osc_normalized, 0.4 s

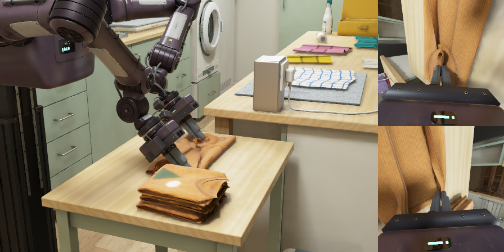R 495 -72 21, 69 0 -72, 72 0 69, 4. L 444 159 27, 67 0 -75, -75 1 -67, 4. Base. Camera 914 -1089 494, -36 88 -31, 93 37 -1

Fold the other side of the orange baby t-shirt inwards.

[0.012, 0.002, 0.014, 0.000, 0.000, 0.000, 0.60, 0.015, 0.000, 0.011, 0.000, 0.000, 0.000, 0.61, 0.000, 0.000, 0.000]
